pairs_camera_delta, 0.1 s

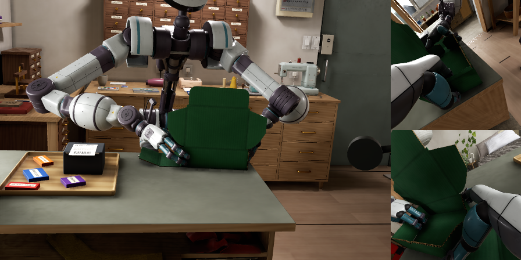R -35 77 1601, 85 49 17, 5 25 -97, 119, tips 21 -27 143, 30 145 143, 6 143 146. L 178 101 1611, -6 97 24, 100 4 8, 3, tips 21 -49 151, 29 -71 153, 5 -73 152. Base. Camera 1361, 6 -97 -24

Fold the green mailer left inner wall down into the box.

R: position x=+1 y=+1 z=+0 rotation rx=+0.2 ry=-0.3 rz=+0.0 thumb thumb_x=-2 thumb_y=-10 thumb_z=-5 index index_x=+0 index_y=+3 index_z=-4 middle middle_x=+0 middle_y=+9 middle_z=-7 | L: position x=+0 y=+6 z=+1 rotation rx=+0.3 ry=+0.0 rz=-0.2 grip=-3 thumb thumb_x=+4 thumb_y=-28 thumb_z=-13 index index_x=+0 index_y=+16 index_z=-6 middle middle_x=+0 middle_y=+7 middle_z=-3 | base forward=+0 left=+0 turn_left=+0.0
